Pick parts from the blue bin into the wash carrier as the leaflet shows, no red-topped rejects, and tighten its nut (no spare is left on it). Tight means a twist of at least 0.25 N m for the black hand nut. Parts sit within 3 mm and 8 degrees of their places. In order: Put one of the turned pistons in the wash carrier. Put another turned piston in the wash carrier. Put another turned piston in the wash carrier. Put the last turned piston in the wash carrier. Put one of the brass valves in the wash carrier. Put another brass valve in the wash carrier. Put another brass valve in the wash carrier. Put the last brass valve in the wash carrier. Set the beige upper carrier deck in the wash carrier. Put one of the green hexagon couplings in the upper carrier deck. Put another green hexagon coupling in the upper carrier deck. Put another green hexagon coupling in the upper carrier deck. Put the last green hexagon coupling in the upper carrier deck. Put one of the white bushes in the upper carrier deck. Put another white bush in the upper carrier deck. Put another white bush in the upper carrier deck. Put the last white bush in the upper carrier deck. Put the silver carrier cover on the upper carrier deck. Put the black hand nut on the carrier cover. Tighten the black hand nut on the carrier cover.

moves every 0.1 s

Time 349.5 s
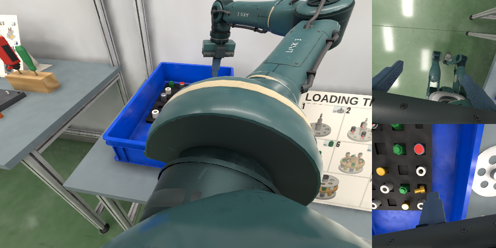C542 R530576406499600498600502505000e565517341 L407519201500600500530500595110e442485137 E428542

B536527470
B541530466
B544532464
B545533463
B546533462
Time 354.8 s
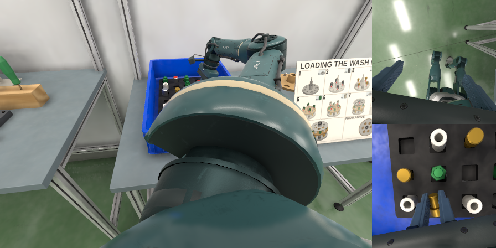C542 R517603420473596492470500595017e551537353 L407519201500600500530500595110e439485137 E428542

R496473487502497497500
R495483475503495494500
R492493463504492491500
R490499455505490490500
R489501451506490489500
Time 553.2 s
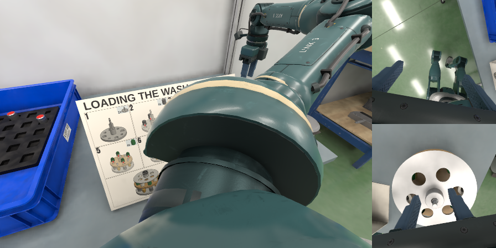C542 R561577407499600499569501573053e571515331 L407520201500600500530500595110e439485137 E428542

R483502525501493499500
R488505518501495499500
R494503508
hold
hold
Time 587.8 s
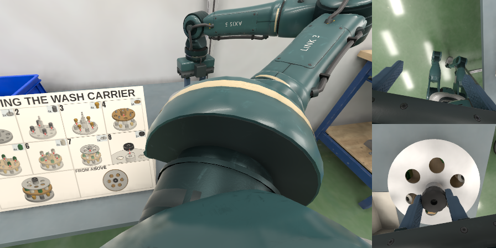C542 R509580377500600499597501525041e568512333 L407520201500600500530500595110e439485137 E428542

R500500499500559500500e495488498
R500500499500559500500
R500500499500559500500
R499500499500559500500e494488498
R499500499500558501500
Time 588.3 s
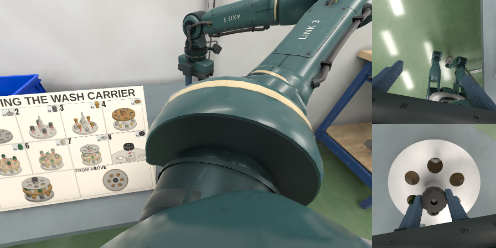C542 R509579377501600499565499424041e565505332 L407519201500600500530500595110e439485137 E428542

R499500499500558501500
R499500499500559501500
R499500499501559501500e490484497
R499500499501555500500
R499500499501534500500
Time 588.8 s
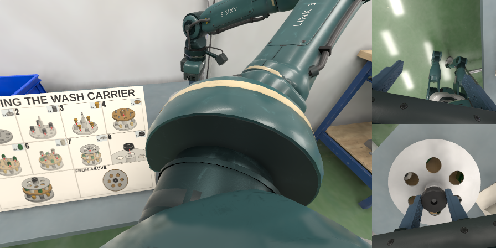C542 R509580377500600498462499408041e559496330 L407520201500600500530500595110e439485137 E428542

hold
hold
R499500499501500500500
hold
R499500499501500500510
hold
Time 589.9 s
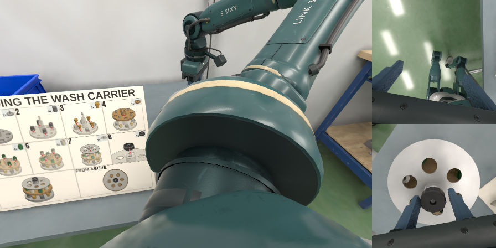C542 R509580377500600499467499406051e560497330 L407520201500600500530500595110e439485137 E428542

R500500501500445500500
R500500501500444499500e510517504
R500500500500444499500
R500500500500444500500
R500500500500443500500
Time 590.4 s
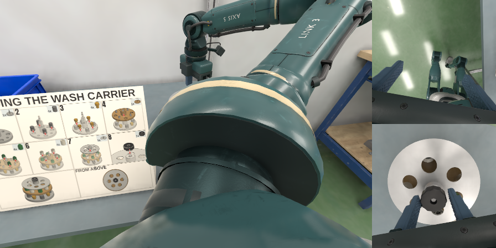C542 R509580377500600499566499425051e565505332 L407520201500600500530500595110e439485137 E428542

R500500500500443499500e506515503
R500500500500444499500
R500500500500444500500
R500500500500443500500
R500500500500443499500e504513503
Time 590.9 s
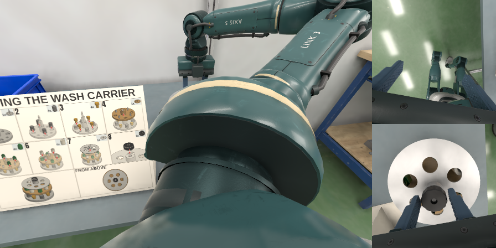C542 R509579377500600499597500523051e568512333 L407519201500600500530500595110e439485137 E428542

R500500500500443499500
R500500500500443500500
R500500500500444500500
R500500500500444499500e502511503
R500500501500444499500
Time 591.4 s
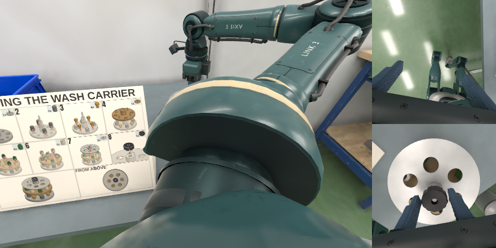C542 R509580377500600499526501596051e570518334 L407520201500600500530500595110e439485137 E428542

R500500501500443500500
R500500500500443499500e501509502
R500500500500443499500
R500500500499443499500
R500500500500448499460e502508501
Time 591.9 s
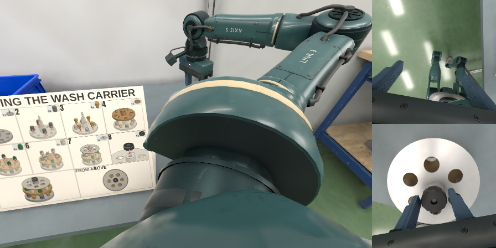C542 R509580377500600499427501568051e570522335 L407520201500600500530500595110e439485137 E428542

R500500500500467500460
R500500500500489500460
R500500500500499500460
R500500500500504500490
R500500500500523500490
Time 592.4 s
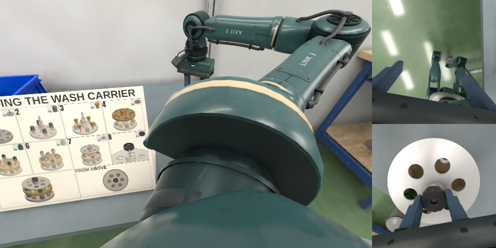C542 R509580377500600499411500546041e571524335 L407520201500600500530500595110e439485137 E428542

R500501500500543500490
R500501500500552501500
R500501500500553501500e499495499
R500501500500554501500
R500501500500554501500
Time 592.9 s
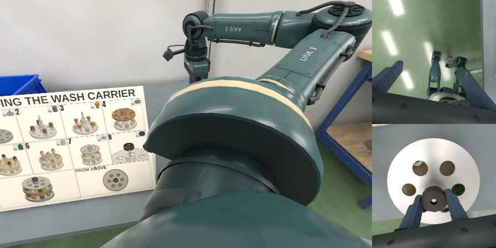C542 R509580377501600499484501599041e570520335 L407520201500600500530500595110e439485137 E428542

R500501500500554501500
R500501499501554501500e499494498
R500501499501554501500
R500501499500554500500
R500501499500554500500
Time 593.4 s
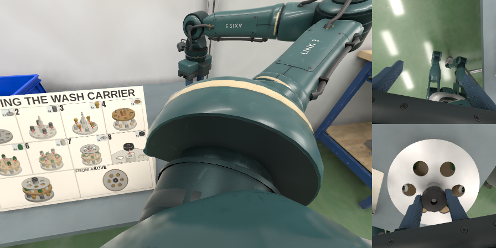C542 R509580377500600499576500565041e569515334 L407520201500600500530500595110e439485137 E428542

R500501499500554500500e497492499
R500501499500553501500
R500501499500554501500
R499501499500554501500
R499501499500553501500e496490498
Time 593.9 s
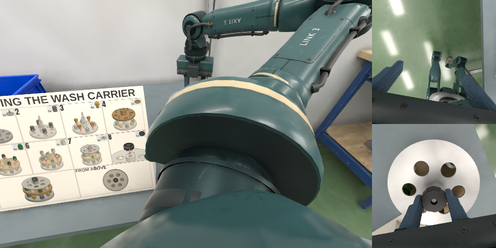C542 R509580377501600499595499469041e567509333 L407520201500600500530500595110e439485137 E428542

R499501499500554501500
R499501499501554501500
R499501499501554501500e496488496
R499501499501550501500
R499501499501531501500
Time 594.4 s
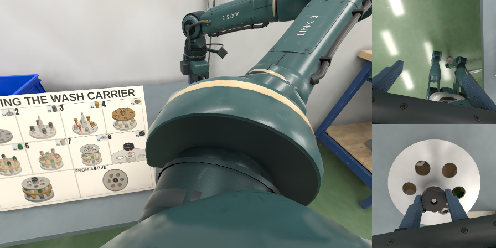C542 R509580377501600498526498403041e563503332 L407519201500600500530500595110e439485137 E428542

R499501499501512501500
hold
hold
R499501499501501501513
hold
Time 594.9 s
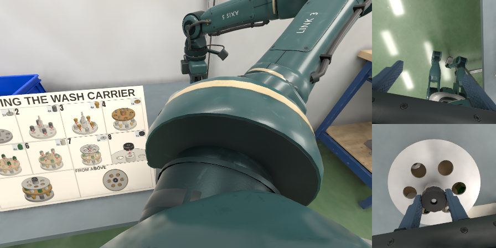C542 R509580377500600498517498401046e563502332 L407519201500600500530500595110e439485137 E428542

hold
hold
R500498500500501500506
R500489500
R500478499
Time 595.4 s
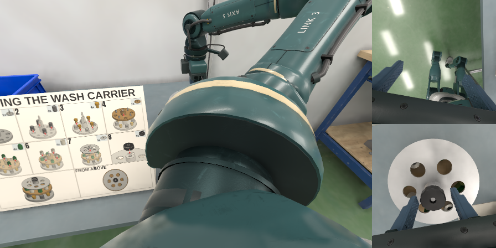C542 R509578377500600499515499401060e563501331 L407519201500600500530500595110e439485137 E428542

R501462495500498500500
R501450488500496500500e510498486
R501451473500494500500e521515488
R502460463500491500500e524527492
R503472467500491499500e517520493
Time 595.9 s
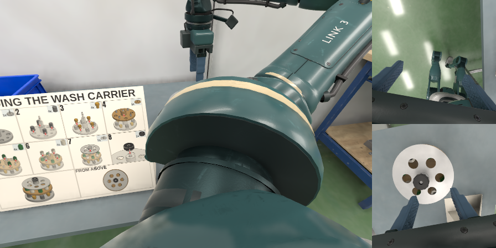C542 R509555366500600499525499403060e571505324 L407520201500600500530500595110e439485137 E428542

R502482476500494499500e508507494
R500492487
R500498496
hold
hold
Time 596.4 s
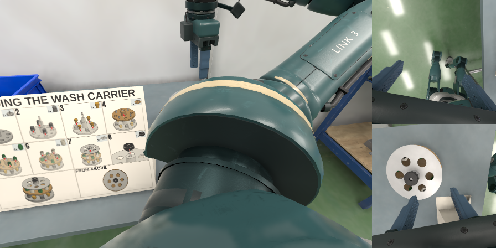C542 R510550360501600500530499405060e573507322 L407520201500600500530500595110e439485137 E428542

hold
hold
hold
hold
hold
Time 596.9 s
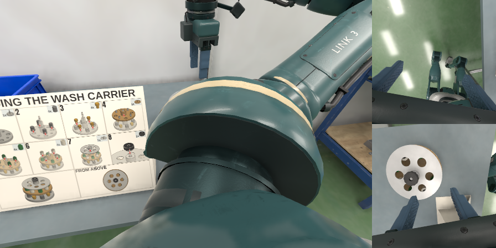C542 R510550360501600499530499405060e573507323 L407520201500600500530500595110e439485137 E428542

hold
hold
hold
hold
hold
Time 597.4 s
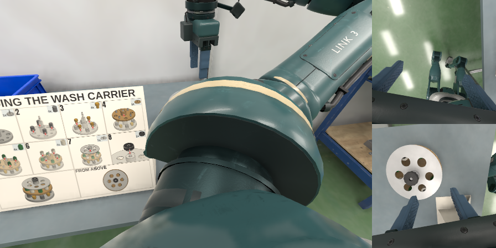C542 R510550360501600499530499405060e573507323 L407520201500600500530500595110e439485137 E428542

done
